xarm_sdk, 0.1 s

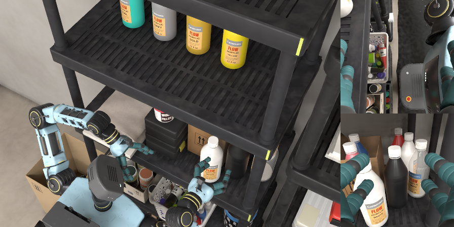R 274 -349 1290, 99 -8 -6, -9 -100 -3, 63, tips 19 -40 131, 19 40 131, -19 40 131, -19 -40 131. L 218 -57 1158, 0 -71 -70, -100 3 -3, 112, tips 19 66 131, 19 -66 131, -19 -66 131, -19 66 131. Camera -454 -626 2593, 52 33 -79, 51 -86 -2
right.set_servo_cartesian([273.8, -348.8, 1289.6, -151.8, -86.4, -33.1])
right.set_gripper_position(479)
right.move_thumb(18.6, -39.7, 131.4)
right.move_index(18.6, 39.5, 131.3)
right.move_middle(-18.6, 39.5, 131.3)
right.move_ring(-18.6, -39.6, 131.3)
left.set_servo_cartesian([218.2, -56.6, 1158.2, -177.4, -45.5, -93.7])
left.set_gripper_position(850)
left.move_thumb(18.6, 66.1, 131.1)
left.move_index(18.6, -66.1, 131.0)
left.move_middle(-18.6, -66.1, 131.0)
left.move_ring(-18.6, 66.1, 131.0)

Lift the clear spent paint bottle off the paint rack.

right.set_servo_cartesian([272.9, -349.1, 1275.2, -151.6, -86.4, -33.2])
right.set_gripper_position(483)
right.move_thumb(18.6, -39.9, 131.4)
right.move_index(18.6, 39.9, 131.3)
right.move_middle(-18.6, 39.9, 131.3)
right.move_ring(-18.6, -39.9, 131.3)
left.set_servo_cartesian([218.1, -56.6, 1144.0, -177.4, -45.4, -93.7])
left.move_ring(-18.6, 66.2, 131.0)
